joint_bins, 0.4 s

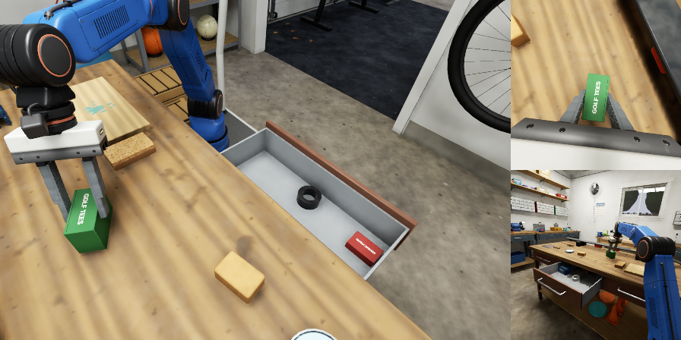R joints 51 25 61 7 76 -22, 833 -710 227, 29 -17 -94, -50 -87 0, 48. Camera 1265 -701 691, -49 48 -73, 67 74 4

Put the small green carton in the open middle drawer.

124 117 126 128 143 127 77
